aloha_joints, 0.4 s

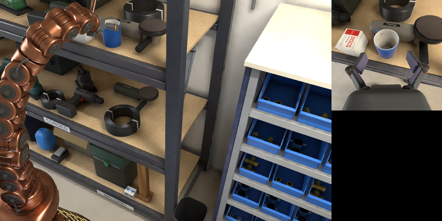R joints 66 3 -8 7 -109 -32 -37, 557 -137 1355, 81 21 -54, 25 -97 0, 96. Torso joints 421. Camera -326 -869 1919, 66 34 -67, 47 -88 1
[1.158, 0.061, -0.142, 0.130, -1.907, -0.561, -0.645, 1.00, 0.421]

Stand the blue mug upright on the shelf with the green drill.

[1.186, 0.075, -0.102, 0.093, -1.919, -0.601, -0.578, 1.00, 0.421]
